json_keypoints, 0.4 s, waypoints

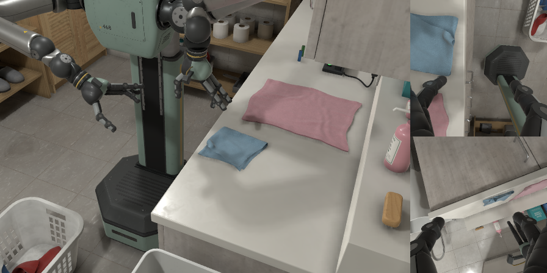R 415 179 987, -6 84 -54, -96 11 27, 110, tips 0 -64 145, 23 103 129, 0 63 147, -23 103 129. L 301 374 1030, 0 -1 -100, 0 -100 1, 100, tips 0 60 145, 23 -103 129, 0 -58 147, -23 -103 129. Camera 1322 825 1759, -73 -30 -62, -40 92 3
{"right": {"points": [422.3, 77.8, 1051.8, 477.2, 171.9, 969.9, 353.3, 185.6, 1005.0], "thumb": [0.0, -64.4, 144.8], "index": [23.0, 102.7, 129.1], "middle": [0.0, 62.9, 146.7], "ring": [-23.0, 102.9, 129.0]}, "left": {"points": [301.4, 374.6, 1149.8, 301.4, 313.9, 1030.1, 301.5, 434.2, 1029.5], "thumb": [0.0, 60.0, 145.0], "index": [23.0, -102.8, 128.9], "middle": [0.0, -58.1, 146.6], "ring": [-23.0, -102.8, 129.1]}}

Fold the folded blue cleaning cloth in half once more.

{"done": true}
